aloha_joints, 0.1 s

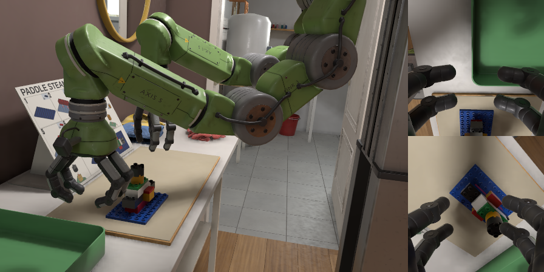R joints -41 11 47 55 122 146 29, 454 127 168, 1 1 -100, -69 73 1, 59, tips 18 -37 147, 18 38 147, -18 37 146, -18 -37 146. L joints 29 6 33 76 113 156 -97, 469 416 133, 0 0 -100, 100 -2 0, 42, tips 18 29 131, 18 -29 130, -18 -29 131, -18 29 130. Torso joints 815. Base. Camera 167 985 433, 18 -95 -26, -98 -20 6
[0.511, 0.110, 0.580, 1.327, 1.979, 2.716, -1.697, 0.33, 0.018, 0.029, 0.131, 0.018, -0.029, 0.130, -0.018, -0.029, 0.131, -0.018, 0.029, 0.130, -0.712, 0.192, 0.813, 0.960, 2.129, 2.544, 0.510, 0.47, 0.018, -0.037, 0.147, 0.018, 0.038, 0.147, -0.018, 0.037, 0.146, -0.018, -0.037, 0.146, 0.815, 0.000, 0.000, 0.000]

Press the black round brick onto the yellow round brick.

[0.512, 0.115, 0.574, 1.327, 1.983, 2.710, -1.693, 0.33, 0.018, 0.029, 0.131, 0.018, -0.028, 0.130, -0.018, -0.029, 0.130, -0.018, 0.029, 0.130, -0.681, 0.052, 0.916, 1.011, 2.072, 2.602, 0.428, 0.47, 0.018, -0.038, 0.147, 0.018, 0.038, 0.147, -0.018, 0.038, 0.146, -0.018, -0.038, 0.146, 0.815, 0.000, 0.000, 0.000]
